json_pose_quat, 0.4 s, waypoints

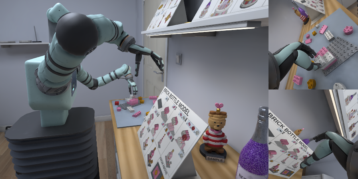R 413 -265 383, 16 -27 -95, 93 -27 23, 81, tips 13 -10 103, 18 89 104, 3 89 105. L 465 351 93, 0 0 -100, -47 88 0, 29, tips 13 -17 105, 18 -59 106, 3 -60 106. Base. Camera 228 -883 504, 19 94 -29, 98 -20 -2
{"right": {"position": [0.413, -0.265, 0.383], "rotation": [0.159, 0.797, 0.583, -0.016], "gripper": 0.081, "thumb": [0.013, -0.010, 0.103], "index": [0.018, 0.089, 0.104], "middle": [0.003, 0.089, 0.105]}, "left": {"position": [0.465, 0.351, 0.093], "rotation": [0.001, 0.243, -0.970, 0.001], "gripper": 0.029, "thumb": [0.013, -0.017, 0.105], "index": [0.018, -0.059, 0.106], "middle": [0.003, -0.060, 0.106]}, "base": [0.000, 0.000, 0.000]}

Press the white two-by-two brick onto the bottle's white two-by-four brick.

{"left": {"position": [0.465, 0.352, 0.093], "gripper": 0.012, "thumb": [0.013, -0.025, 0.105], "index": [0.018, -0.048, 0.106], "middle": [0.003, -0.050, 0.106]}}
